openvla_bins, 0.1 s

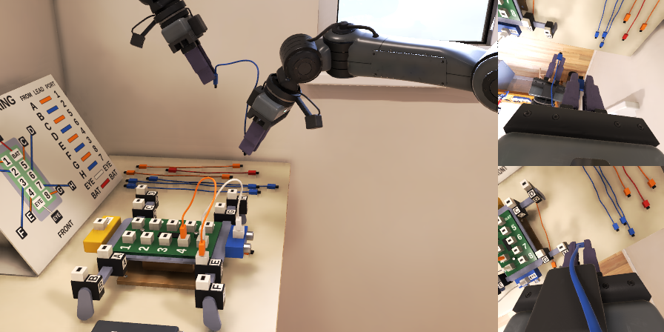R 2 -43 977, -44 72 54, 45 -35 82, 13. L -84 -188 1002, 50 82 28, 12 -39 91, 13. Base. Camera 504, 0 -92 -38

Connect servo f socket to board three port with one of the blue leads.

128 124 122 127 121 125 0 126 132 131 128 128 128 0 128 128 128
